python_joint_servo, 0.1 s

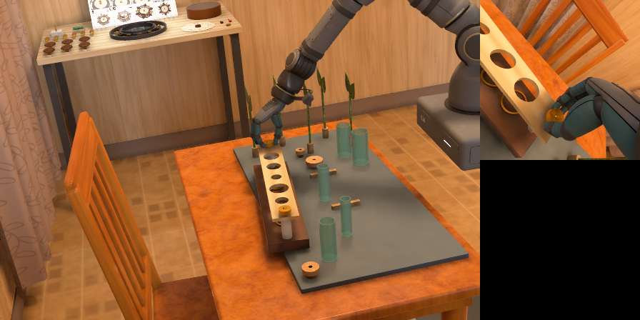R joints 25 42 7 99 63 13 -86, 563 -118 112, 0 0 -100, 99 10 0, 20, tips 13 22 104, 17 54 105, 3 55 105. Torso joints 573. Base. Camera 752 1483 845, -6 -90 -43, -99 12 -11
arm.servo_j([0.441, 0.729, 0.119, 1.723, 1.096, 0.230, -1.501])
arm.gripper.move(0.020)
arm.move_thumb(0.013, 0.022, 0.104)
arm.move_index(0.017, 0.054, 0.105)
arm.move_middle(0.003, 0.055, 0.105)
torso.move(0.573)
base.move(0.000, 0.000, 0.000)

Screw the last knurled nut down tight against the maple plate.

arm.servo_j([0.339, 0.699, 0.059, 1.774, 1.173, 0.079, -1.331])
arm.gripper.move(0.006)
arm.move_thumb(0.014, 0.031, 0.102)
arm.move_index(0.018, 0.048, 0.104)
arm.move_middle(0.003, 0.052, 0.104)
